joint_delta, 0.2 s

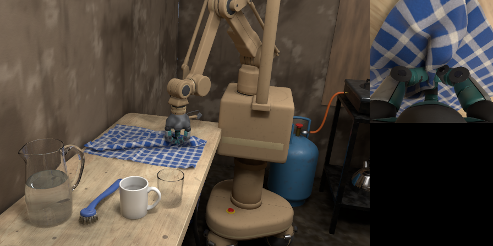R joints -59 50 156 0 90 -45, 295 444 28, 0 0 -100, -24 97 0, 4, tips 0 -14 114, 10 6 113, -10 6 112. Torso joints 64. Camera -14 1713 592, 20 -91 -35, -97 -23 4

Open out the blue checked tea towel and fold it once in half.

R500497499500500500496t500507495i490494491m510494491
